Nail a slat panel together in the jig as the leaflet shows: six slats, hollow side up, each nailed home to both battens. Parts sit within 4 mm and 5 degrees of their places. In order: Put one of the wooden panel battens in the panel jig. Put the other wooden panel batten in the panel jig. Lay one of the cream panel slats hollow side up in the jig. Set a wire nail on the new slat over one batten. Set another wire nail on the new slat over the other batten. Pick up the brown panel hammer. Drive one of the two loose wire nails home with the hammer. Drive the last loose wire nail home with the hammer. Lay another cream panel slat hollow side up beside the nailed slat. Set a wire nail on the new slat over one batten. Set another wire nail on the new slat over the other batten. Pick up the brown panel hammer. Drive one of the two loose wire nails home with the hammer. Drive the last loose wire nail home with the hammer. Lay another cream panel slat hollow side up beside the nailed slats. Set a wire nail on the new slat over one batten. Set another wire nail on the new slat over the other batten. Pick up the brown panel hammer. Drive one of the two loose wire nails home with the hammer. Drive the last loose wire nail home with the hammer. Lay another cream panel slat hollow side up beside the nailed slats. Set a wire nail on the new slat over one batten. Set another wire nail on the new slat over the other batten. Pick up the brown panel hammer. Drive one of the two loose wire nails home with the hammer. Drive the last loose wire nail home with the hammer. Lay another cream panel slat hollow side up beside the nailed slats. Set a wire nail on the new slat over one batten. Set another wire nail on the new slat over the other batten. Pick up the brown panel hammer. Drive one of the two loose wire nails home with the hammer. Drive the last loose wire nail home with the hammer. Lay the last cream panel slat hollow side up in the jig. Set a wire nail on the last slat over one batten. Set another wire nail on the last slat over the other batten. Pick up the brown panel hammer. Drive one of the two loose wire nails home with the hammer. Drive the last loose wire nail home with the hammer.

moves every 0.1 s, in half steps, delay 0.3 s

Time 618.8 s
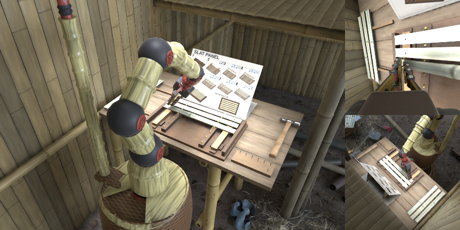C538 R498715559462584537571553453003e486599457

hold
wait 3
R491524495501498501500
R491524495504500501500
R490524494506500502500
R490524494504500501500
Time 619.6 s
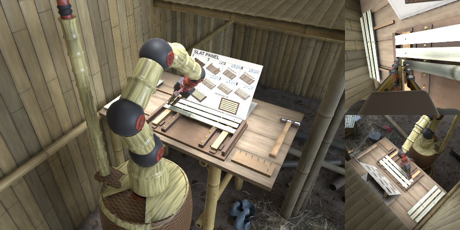C538 R498715559459583539569556454003e486599457

hold
hold
hold
hold
hold
hold
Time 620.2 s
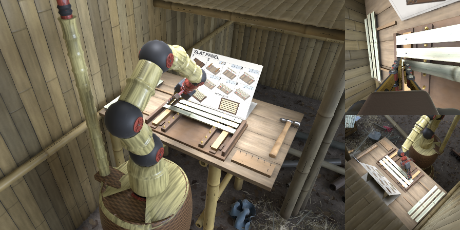C538 R499715559458580543568559457003e486600455

hold
R490526496
R490530496
hold
R488530495499500499500
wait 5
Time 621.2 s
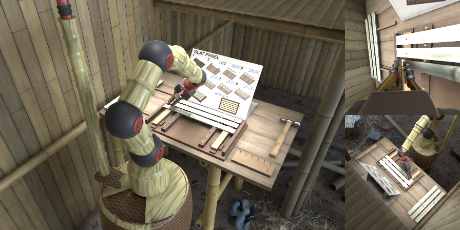C538 R499715559458579544568560458003e486600455

R488534495
R488536495
R488538495
R488536495
hold
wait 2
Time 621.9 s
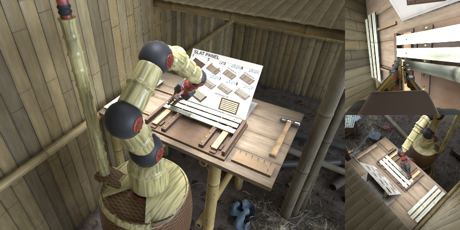C538 R498716559457579544568560458003e486600455

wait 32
R491528495
R493522496497500500500
R493516496
R494512498499500499500
R494506498
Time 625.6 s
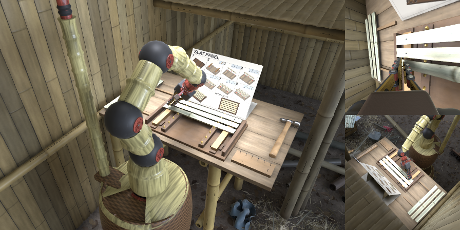C538 R498716559457579544568560458003e486600455

R497502497501500499500
R497500497
R497500497501500501500
hold
hold
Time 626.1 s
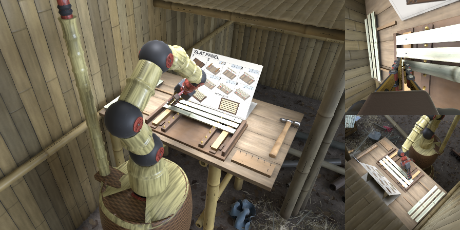C538 R498716559458580543568560458003e486600455

hold
R500498497500500500514
R500498497500500500506
hold
hold
hold
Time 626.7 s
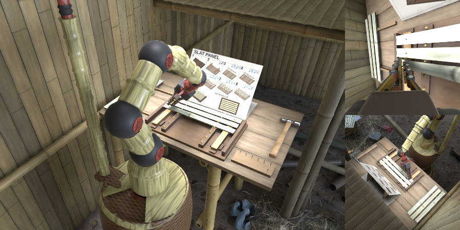C538 R498716559457579544568560458003e486600455

hold
hold
hold
R504486493
R508472488
R515450484
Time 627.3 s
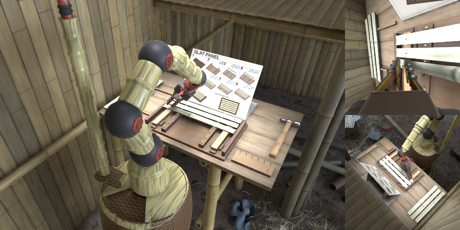C538 R498716559457579544568560458012e486600455

R521442476500500500503
R544454456497500497503
R565476435494500495503
R580494421495500493503
R583502418495500493503
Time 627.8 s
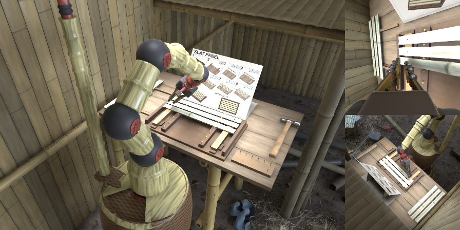C538 R501708556458579544568560458012e484597450

R583506418493500493497
R583506418491498492500
R583508418492498491500
R583506418492500491500
R583506418493500493500
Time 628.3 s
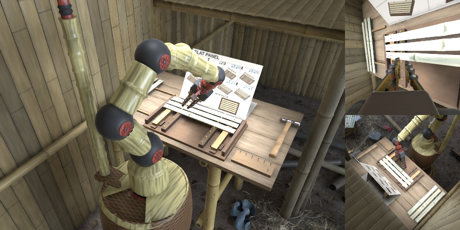C538 R519705539461582542570556456015e484595444

R583506418493500493500
R583508418492500491500
R583506418492500491500
R583506418492500491500
R583506418492500491500
